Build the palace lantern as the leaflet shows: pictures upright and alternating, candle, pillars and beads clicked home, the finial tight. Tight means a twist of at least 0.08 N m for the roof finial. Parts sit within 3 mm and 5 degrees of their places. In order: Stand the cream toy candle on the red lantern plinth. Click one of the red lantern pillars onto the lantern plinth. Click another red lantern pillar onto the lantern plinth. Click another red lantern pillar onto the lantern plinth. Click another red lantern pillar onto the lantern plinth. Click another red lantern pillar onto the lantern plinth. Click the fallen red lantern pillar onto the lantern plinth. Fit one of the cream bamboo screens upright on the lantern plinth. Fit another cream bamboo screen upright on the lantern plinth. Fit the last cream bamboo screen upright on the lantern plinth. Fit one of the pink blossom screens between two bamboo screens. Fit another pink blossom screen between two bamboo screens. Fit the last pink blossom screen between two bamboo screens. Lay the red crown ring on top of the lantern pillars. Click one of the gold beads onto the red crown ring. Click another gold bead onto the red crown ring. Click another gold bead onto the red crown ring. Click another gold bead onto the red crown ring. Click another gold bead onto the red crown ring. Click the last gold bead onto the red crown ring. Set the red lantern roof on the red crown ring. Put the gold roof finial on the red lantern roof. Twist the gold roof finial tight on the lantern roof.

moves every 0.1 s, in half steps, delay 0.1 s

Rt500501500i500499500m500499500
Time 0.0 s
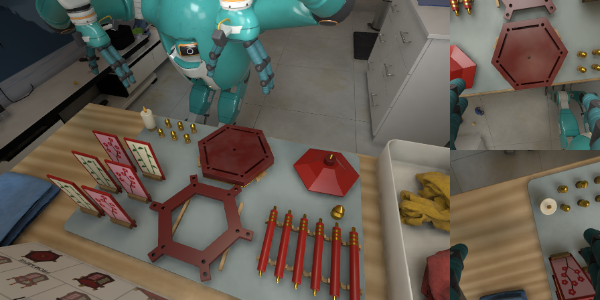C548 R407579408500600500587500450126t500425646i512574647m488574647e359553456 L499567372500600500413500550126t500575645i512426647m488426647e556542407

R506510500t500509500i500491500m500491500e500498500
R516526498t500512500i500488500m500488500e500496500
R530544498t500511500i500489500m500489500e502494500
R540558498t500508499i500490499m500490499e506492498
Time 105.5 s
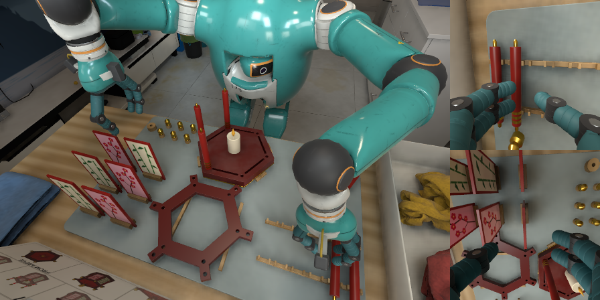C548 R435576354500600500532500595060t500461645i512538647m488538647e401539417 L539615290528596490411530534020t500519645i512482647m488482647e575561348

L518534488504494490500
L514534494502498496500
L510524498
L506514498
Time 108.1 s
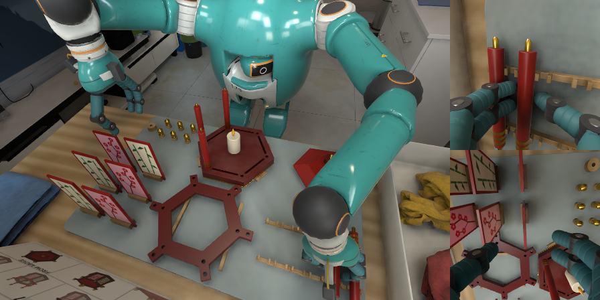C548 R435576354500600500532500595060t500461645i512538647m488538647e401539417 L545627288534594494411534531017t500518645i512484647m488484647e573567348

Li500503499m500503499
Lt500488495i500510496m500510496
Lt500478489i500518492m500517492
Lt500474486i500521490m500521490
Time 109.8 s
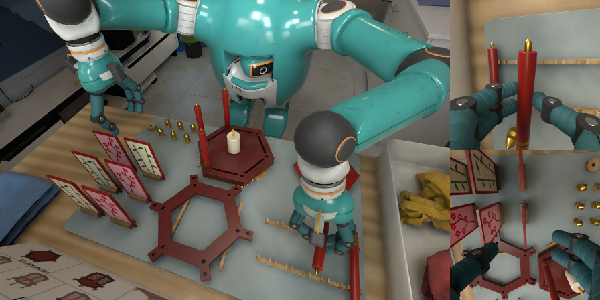C548 R435576354500600500532500595060t500461645i512538647m488538647e401539417 L534606295514597479411522539011t500515644i512486646m488486646e585558350

L478468530484518528500
L484480530484518528500
L488484530484520526500
L486486530484520526500
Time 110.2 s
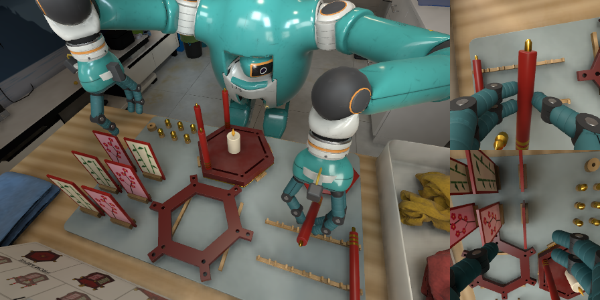C548 R435576354500600500532500595060t500461645i512538647m488538647e401539417 L529599302491594466414510550011t500515644i512486646m488486646e598556354

L486486528484518526500
L486486528484518526500
L486484528484520526500
L486484528484520528500
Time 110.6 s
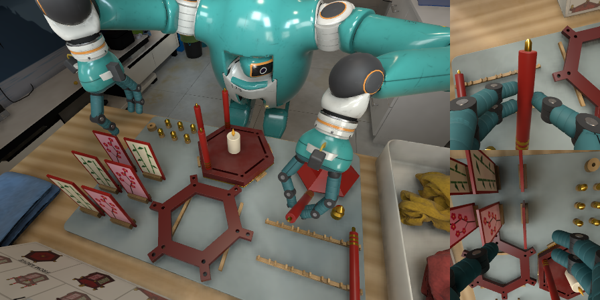C548 R435576354500600500532500595060t500461645i512538647m488538647e401539417 L525595308466583457422500563011t500515644i512486646m488486646e613557361

L486486528484520528500
L486486528484518526500
L486486528484518526500
L488488526486518522500
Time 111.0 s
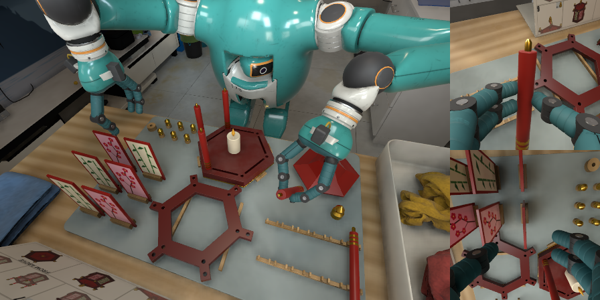C548 R435576354500600500532500595060t500461645i512538647m488538647e401539417 L521592314444569454432494573011t500515644i512486646m488486646e623557369

L490490522488516520500
L492494514492510514500
L496498508496506508500
hold
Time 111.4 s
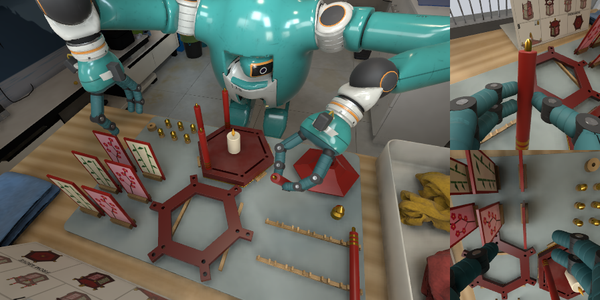C548 R435576354500600500532500595060t500461645i512538647m488538647e401539417 L519590318434559455439492579011t500515644i512486646m488486646e627556373

L500500500
hold
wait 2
L498500500498500502500
L492500502498502504500e500492502
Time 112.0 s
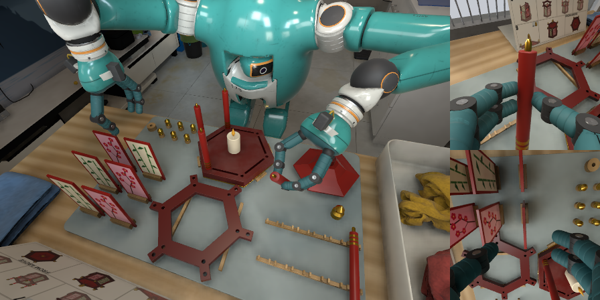C548 R435576354500600500532500595060t500461645i512538647m488538647e401539417 L519590318433559455439492579011t500515644i512486646m488486646e627556373

L484500502496506506500
L476498504492512508500e494494496
L472498508490514512500e492490496
L468498512490516516500e492488496
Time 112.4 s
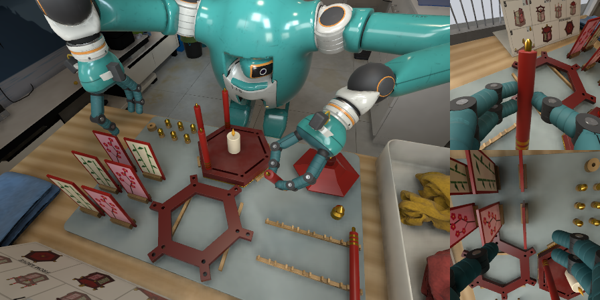C548 R435576354500600500532500595060t500461645i512538647m488538647e401539417 L515590319427553457445493583011t500515644i512486646m488486646e627554372

L464498516488520518500e494490496
L464496520488524520500e490488494
L468496526488524520500e494488496
L472492532486524522500e492486496
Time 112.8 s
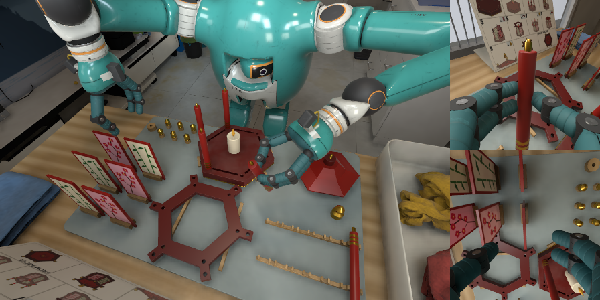C548 R435576354500600500532500595060t500461645i512538647m488538647e401539416 L507589323415539465459493591011t500515644i512486646m488486646e625552371

L478496538488526522500
L484494540490526522500
L492492540490524522500e498490500
L496492542492522520500e496488500
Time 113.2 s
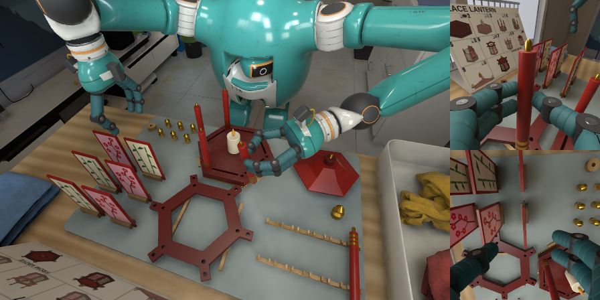C548 R435576354500600500532500595060t500461645i512538647m488538647e401539416 L503587331405522479477496597011t500515644i512486646m488486646e624549371

L500490538492518518500e496486500
L504492534494516516500
L506492528496514514500e498490500
L506498520498510510500
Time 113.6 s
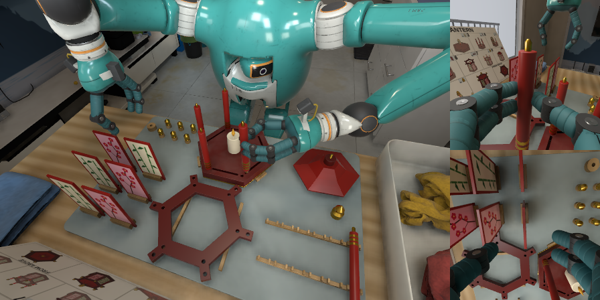C548 R435576354500600500532500595060t500461645i512538647m488538647e401539417 L503584339401510490490499599011t500515644i512486646m488486646e623547371

L502496512498506506500
hold
L500498500500502500500
hold
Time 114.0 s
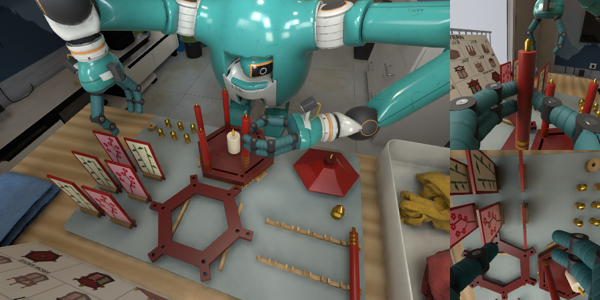C548 R435576354500600500532500595060t500461645i512538647m488538647e401539417 L504584342400505495495500600011t500515644i512486646m488486646e623547371

L500500500
hold
L498506502500504500500
L496514506500512500500
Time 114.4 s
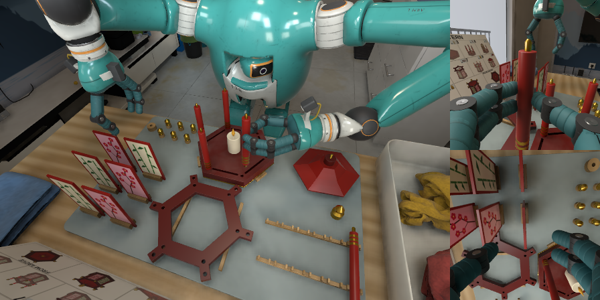C548 R435576354500600500532500595060t500461645i512538647m488538647e401539417 L504584342400505495495500600011t500515644i512486646m488486646e623547371

L490522510500522500500
L488530514500528500500e460498468
L488532514500526500500
L492532510500520500500
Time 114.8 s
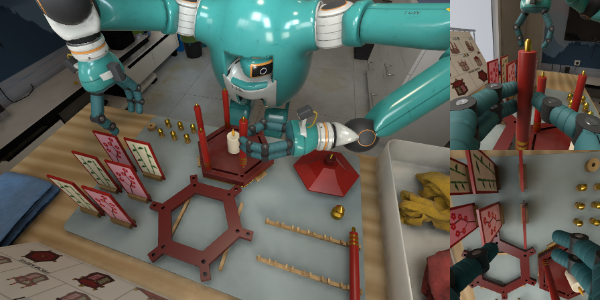C548 R435576354500600500532500595060t500461645i512538647m488538647e401539417 L502588344401505509509500600011t500515644i512486646m488486646e618547366

L496528506500512500500
L498526502
L500522500
L500518500
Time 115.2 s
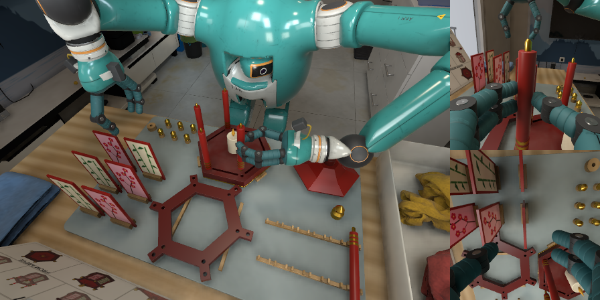C548 R435576354500600500532500595060t500461645i512538647m488538647e401539417 L501595346402505519519500598011t500515644i512486646m488486646e613549362

L500514500
L500508500
hold
L500500500
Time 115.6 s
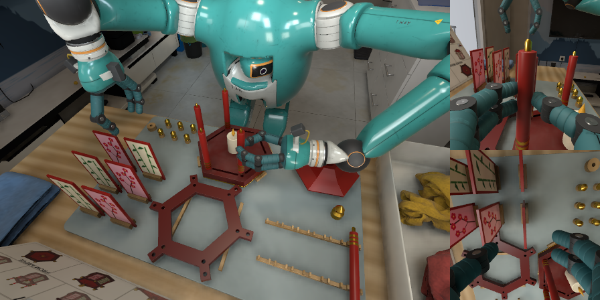C548 R435576354500600500532500595060t500461645i512538647m488538647e401539417 L501598346402505519519500598011t500515644i512486646m488486646e612550362

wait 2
L500502500
L502506500500500498500
L502506500
L502504500
hold
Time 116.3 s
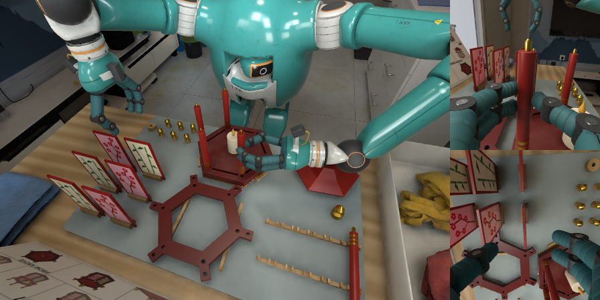C548 R435576354500600500532500595060t500461645i512538647m488538647e401539417 L501599346402505519519500598011t500515644i512486646m488486646e612551362

hold
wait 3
L500502500
L500504500
L500504500
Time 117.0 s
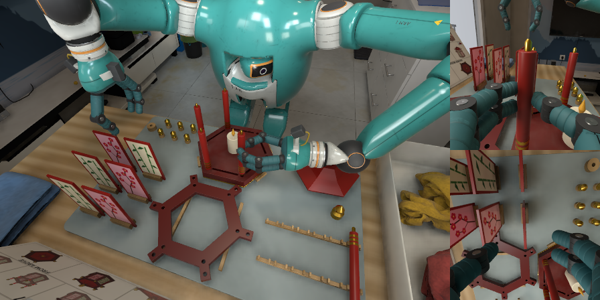C548 R435576354500600500532500595060t500461645i512538647m488538647e401539417 L502599346402506519519500598011t500515644i512486646m488486646e612551361

Lt500476488m500521490
L500502500
L500504500
L500504500
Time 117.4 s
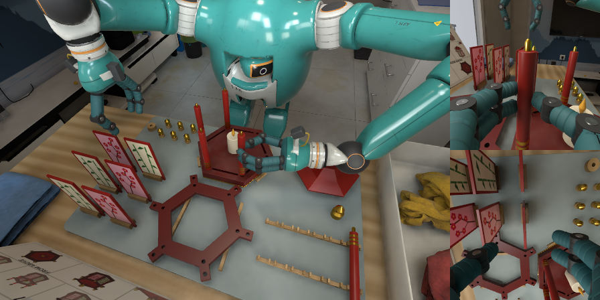C548 R435576354500600500532500595060t500461645i512538647m488538647e401539417 L502600346402506519519500598011t500515644i512486646m488486646e612551361

L500504500
hold
L500502500
L500504500
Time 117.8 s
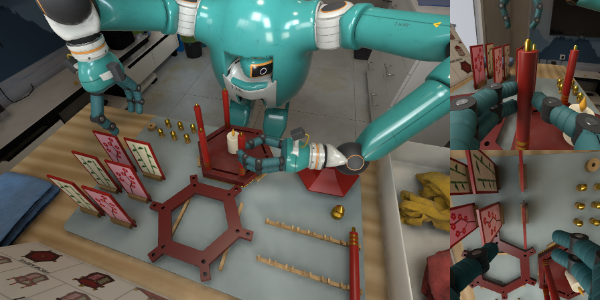C548 R435576354500600500532500595060t500461645i512538647m488538647e401539417 L502601346402505519519500598011t500515644i512486646m488486646e612552361

hold
L498502500
L498502500
L500504500
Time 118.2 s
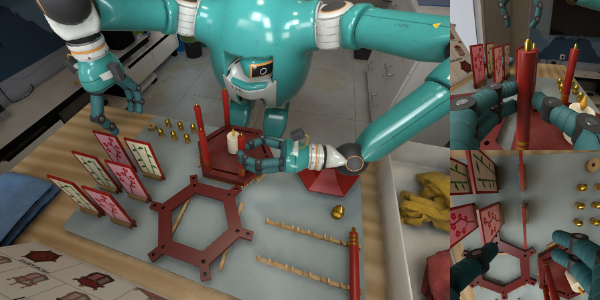C548 R435576354500600500532500595060t500461645i512538647m488538647e401539417 L501601346402505519519500598011t500515644i512486646m488486646e612552361

hold
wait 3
L500502500
L500504500
L500504500
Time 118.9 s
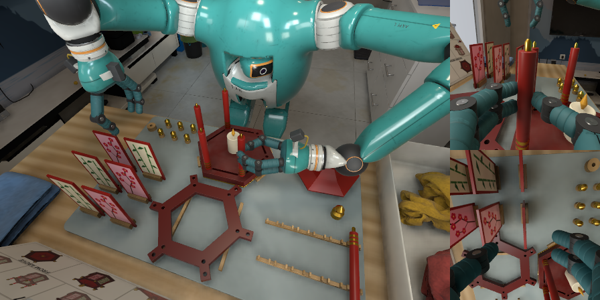C548 R435576354500600500532500595060t500461645i512538647m488538647e401539417 L501602346402506519519500598011t500515644i512486646m488486646e611553361

L500504500
L500504500
L500504500
L500504500
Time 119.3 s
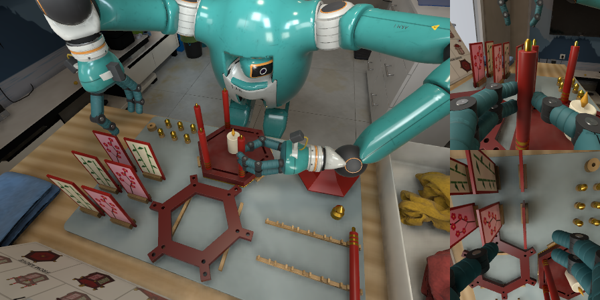C548 R435576354500600500532500595060t500461645i512538647m488538647e401539417 L501603346402505519519500598011t500515644i512486646m488486646e611553360

L500504500
L500504500
L500506500
hold
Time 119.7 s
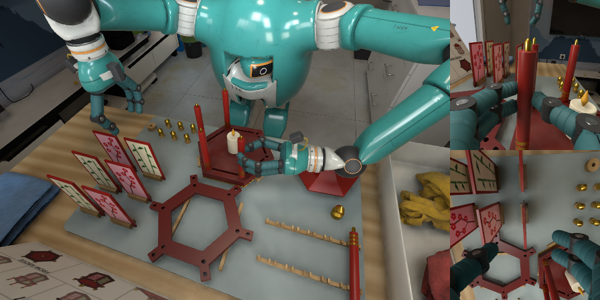C548 R435576354500600500532500595060t500461645i512538647m488538647e401539417 L501603346402505519519500598011t500515644i512486646m488486646e611553360

L500508500
L500506500
L500500500500500500500
hold
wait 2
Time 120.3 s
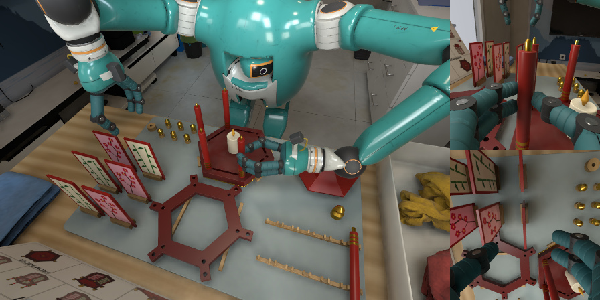C548 R435576354500600500532500595060t500461645i512538647m488538647e401539417 L501603346402505519519500598011t500515644i512486646m488486646e611554360

hold
hold
L500500500
L500498500
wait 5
Lt500488495i500511496m500511496
Lt500499500i500501500m500501500
Lt500501500i500499500m500499500
Lt500502500i500497500m500497500
Lt500503499i500497499m500497499
Lt500505500i500494500m500495500
Li500495500
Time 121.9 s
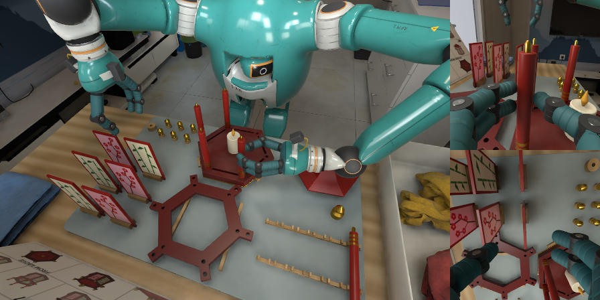C548 R435576354500600500532500595060t500461645i512538647m488538647e401539417 L501603346402505519519500598020t500519644i512482646m488482646e611553360

hold
L504498500m500498500
L512490498
L524480494502498498500
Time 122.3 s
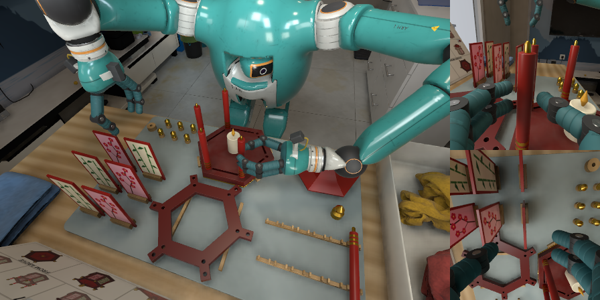C548 R435576354500600500532500595060t500461645i512538647m488538647e401539417 L502603346402505519519500598026t500522645i512478647m488479646e611553360

L534468490502496498500
L546456482500488498500
L558442471498476496500
L554446473498472496500
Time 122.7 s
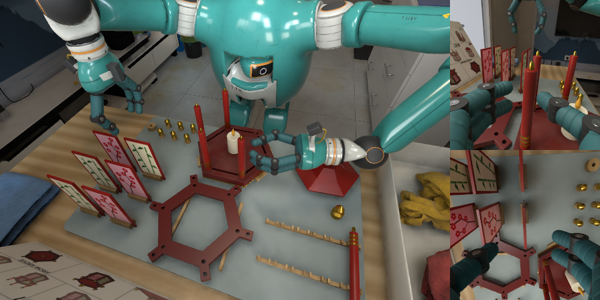C548 R435576354500600500532500595060t500461645i512538647m488538647e401539417 L510595342401507512512499599026t500522645i512478647m488479646e618549366

L536462482500478498500
L518480490500488498500
hold
hold
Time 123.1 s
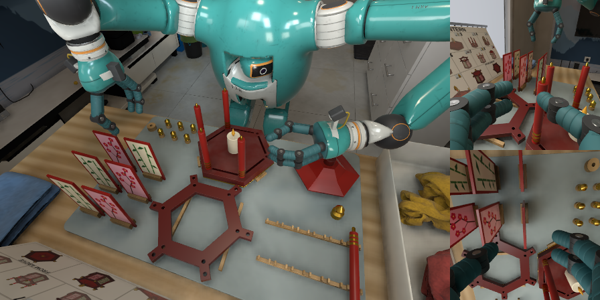C548 R435576354500600500532500595060t500461645i512538647m488538647e401539417 L517588338400509498498500600026t500522645i512478647m488479646e629545377

L500500500
hold
L500500498
L498500492500498500500
L494502484500494496500
L490502472498488494500
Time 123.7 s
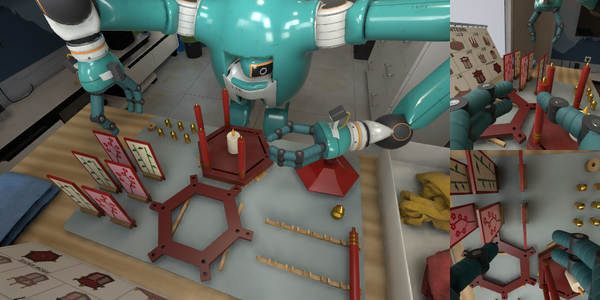C548 R435576354500600500532500595060t500461645i512538647m488538647e401539417 L517588338400509498498500600026t500522645i512478647m488479646e628545377

L488502460498482492500
L487504450500478488500
L487504442500476486500e492506490
L489504438500472484500
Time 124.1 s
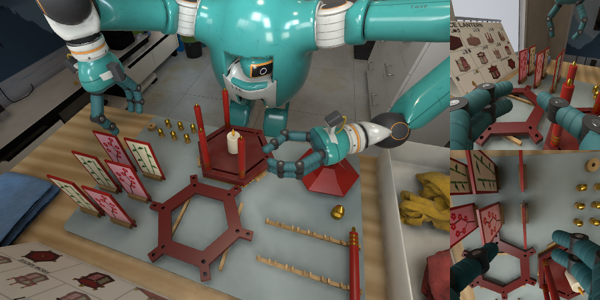C548 R435576354500600500532500595060t500461645i512538647m488538647e401539417 L515588329402515486486501599026t500522645i512478647m488479646e627545375

L491506434502468482500
L495504434504468482500
L501506436508466480500
L509506440510466478500
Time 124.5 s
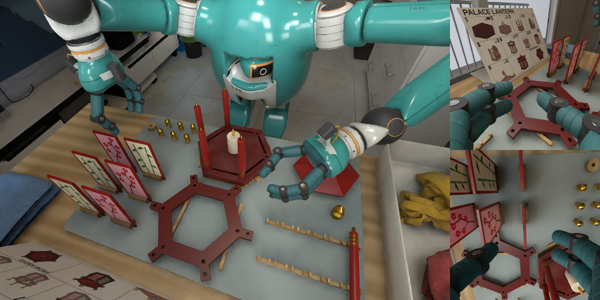C548 R435576354500600500532500595060t500461645i512538647m488538647e401539416 L513590313412529463462503593026t500522645i512478647m488479646e624548371

L515510448512466478500
L520510456516468478500e492514488
L524512468518470478500e492516488
L528512480520474476500e490516488
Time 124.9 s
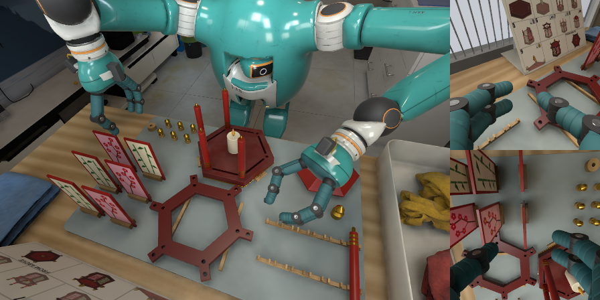C548 R435576354500600500532500595060t500461645i512538647m488538647e401539416 L516592303426545449444502583026t500522645i512478647m488478646e622550369

L530514492522476478500e492516490
L528514502522480480500e492518490
L530510506522482480500e492514490
L528510512522486482500e494514492
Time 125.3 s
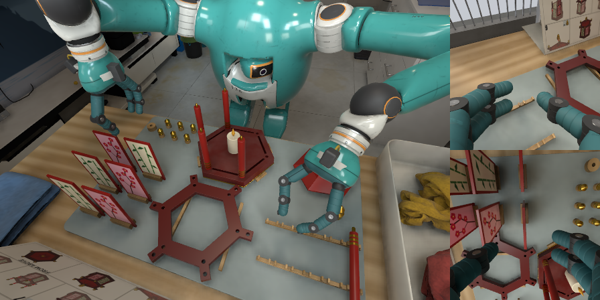C548 R435576354500600500532500595060t500461645i512538647m488538647e401540416 L522596301444564446431500572026t500522645i512478647m488478646e621554367

L526510516520490484500e496512492
L524510516518492486500e496514494
L518502514514494490500
Re500502498 L512506512510496492500e498510496
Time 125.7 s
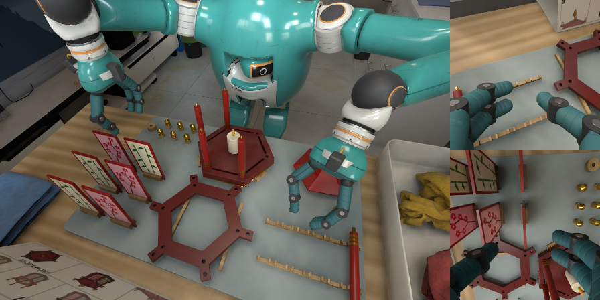C548 R435576354500600500532500595060t500461645i512538647m488538647e401539416 L529598304457577453425499566026t500522645i512478647m488478646e620556366

L508500508506498494500
hold
hold
hold
